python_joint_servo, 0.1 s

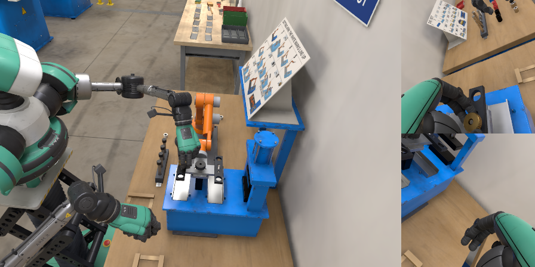R joints 37 68 -21 130 64 -82 34, 434 -243 313, 1 1 -100, 98 20 1, 37, tips 15 21 124, 24 73 125, 7 73 126, -10 40 66, -21 39 60. L joints 76 34 -61 89 87 -74 -19, 524 41 306, 0 0 -100, -37 93 0, 18, tips 19 -32 124, 23 -67 125, 6 -62 125, -10 -41 58, -21 -40 52. Torso joints 340. Base. Camera 582 -625 1005, 0 77 -64, 100 5 6
right.servo_j([0.641, 1.190, -0.364, 2.261, 1.110, -1.432, 0.600])
right.gripper.move(0.037)
right.move_thumb(0.015, 0.021, 0.124)
right.move_index(0.024, 0.073, 0.125)
right.move_middle(0.007, 0.073, 0.126)
right.move_ring(-0.010, 0.040, 0.066)
right.move_little(-0.021, 0.039, 0.060)
left.servo_j([1.326, 0.590, -1.071, 1.549, 1.521, -1.283, -0.326])
left.gripper.move(0.018)
left.move_thumb(0.019, -0.032, 0.124)
left.move_index(0.023, -0.067, 0.125)
left.move_middle(0.006, -0.062, 0.125)
left.move_ring(-0.010, -0.041, 0.058)
left.move_little(-0.021, -0.040, 0.052)
torso.move(0.340)
base.move(0.000, 0.000, 0.000)

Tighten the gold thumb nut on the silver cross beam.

right.servo_j([0.638, 1.194, -0.362, 2.265, 1.112, -1.431, 0.602])
right.move_thumb(0.015, 0.020, 0.124)
right.move_middle(0.007, 0.074, 0.125)
right.move_little(-0.021, 0.039, 0.059)
left.servo_j([1.327, 0.559, -1.054, 1.485, 1.594, -1.332, -0.493])
left.gripper.move(0.003)
left.move_thumb(0.016, -0.062, 0.111)
left.move_index(0.022, -0.049, 0.119)
left.move_middle(0.006, -0.048, 0.118)
left.move_ring(-0.010, -0.041, 0.057)
